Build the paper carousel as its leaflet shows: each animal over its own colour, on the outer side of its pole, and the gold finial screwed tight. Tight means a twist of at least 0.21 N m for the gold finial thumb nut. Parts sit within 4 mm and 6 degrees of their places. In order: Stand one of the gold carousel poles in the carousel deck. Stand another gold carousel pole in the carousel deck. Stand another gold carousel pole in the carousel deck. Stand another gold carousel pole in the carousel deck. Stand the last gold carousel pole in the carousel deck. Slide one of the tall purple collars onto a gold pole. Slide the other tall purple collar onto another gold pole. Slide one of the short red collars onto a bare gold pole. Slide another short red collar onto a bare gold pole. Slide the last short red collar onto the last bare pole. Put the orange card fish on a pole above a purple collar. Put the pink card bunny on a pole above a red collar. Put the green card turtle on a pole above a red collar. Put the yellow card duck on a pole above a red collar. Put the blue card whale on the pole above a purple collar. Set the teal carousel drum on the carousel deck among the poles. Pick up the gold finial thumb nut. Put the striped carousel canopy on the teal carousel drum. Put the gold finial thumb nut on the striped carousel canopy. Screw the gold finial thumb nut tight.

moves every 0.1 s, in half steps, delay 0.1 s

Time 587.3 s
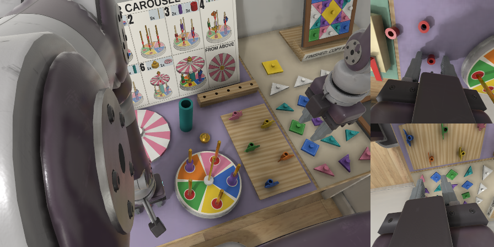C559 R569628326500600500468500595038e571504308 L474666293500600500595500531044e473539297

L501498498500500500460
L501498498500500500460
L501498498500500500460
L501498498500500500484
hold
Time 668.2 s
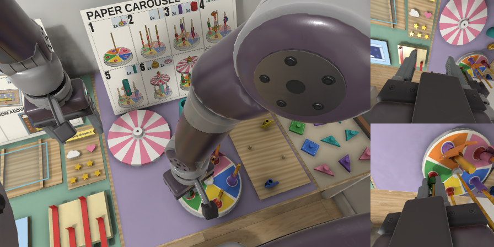C559 R499653298500600500582500558015e520530286 L444618318500600500595500531066e459502285

hold
hold
hold
hold
R502498499500500500525
hold
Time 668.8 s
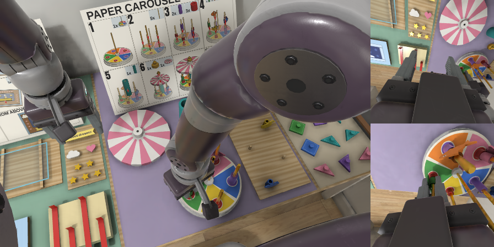C559 R500653298500600500581500558015e520530286 L444618318500600500595500531066e459502285

hold
hold
R502492499
R500466500
R499438502
R501424502
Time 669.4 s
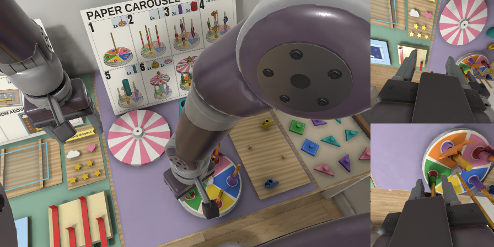C559 R499649298500600500581500558040e522524286 L444619318501600500595500531066e459502285

R504422501
R504422501
R504428499
R504456499
hold
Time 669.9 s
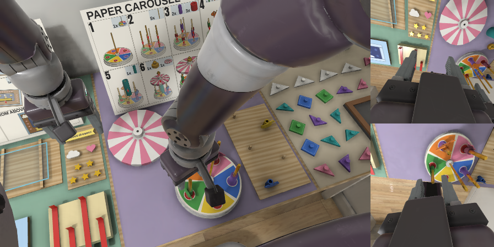C559 R500631299499600500581500558040e527511283 L444618318501600500595500531066e459502285

hold
R501498502
R498496514500494500500
R491494531500486500500
R484490556500476500500
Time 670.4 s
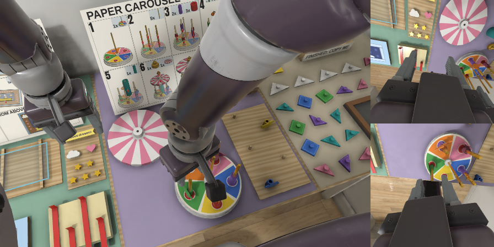C559 R499629301500600500580500560040e527510285 L444618318500600500595500531066e459502285

R483488574500470500500
R493486577500466500500
R510488567502466501500
R538492550502464501500
R560498538502464501500
